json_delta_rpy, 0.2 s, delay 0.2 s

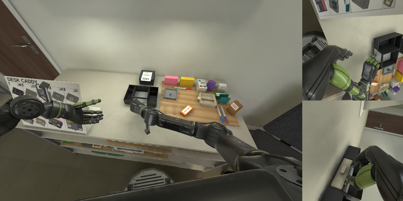R 544 9 51, 82 -23 -53, 27 96 0, 12, tips 13 28 124, 15 66 125, 6 45 63, -10 43 55, -22 42 51. L 428 192 206, 28 -93 -24, -11 -28 95, 96, tips 15 12 123, 21 -106 124, 4 -106 125, -13 -107 122, -28 -104 102. Base. Head -8 50. Camera 99 -9 617, 63 -9 -77, -14 -99 0

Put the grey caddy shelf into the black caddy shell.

{"right": {"position": {"x": 4.3, "y": -2.1, "z": -1.0}, "rotation": {"roll": 1.7, "pitch": -0.2, "yaw": 0.0}, "grip": 0.00}}
